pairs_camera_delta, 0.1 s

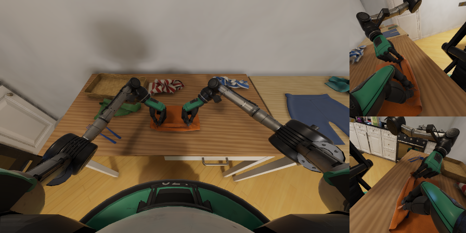R 74 33 610, -4 87 49, -100 -3 -2, 0, tips 14 42 126, 24 49 125, 4 51 127, -10 43 56, -22 42 51. L -80 32 609, 3 87 49, -100 3 2, 0, tips 15 -34 125, 23 -48 125, 8 -48 126, -10 -43 56, -22 -42 51. Base. Head 0 52. Camera 1376, 0 -58 -82

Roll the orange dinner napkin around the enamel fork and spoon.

R: position x=+0 y=-1 z=+2 rotation rx=-0.2 ry=+0.0 rz=+0.0 thumb thumb_x=+3 thumb_y=+24 thumb_z=-9 index index_x=-4 index_y=-10 index_z=-4 middle middle_x=+1 middle_y=-13 middle_z=-7 ring ring_x=+0 ring_y=+0 ring_z=+0 little little_x=+0 little_y=+0 little_z=+0 | L: position x=+0 y=+0 z=+2 rotation rx=+0.2 ry=+0.0 rz=+0.0 thumb thumb_x=+2 thumb_y=-22 thumb_z=-8 index index_x=-3 index_y=+9 index_z=-3 middle middle_x=-3 middle_y=+10 middle_z=-6 ring ring_x=+0 ring_y=+0 ring_z=-1 little little_x=+1 little_y=+0 little_z=+0 | base forward=+0 left=+0 turn_left=+0.0 | head pan=+0.1 tilt=-0.1
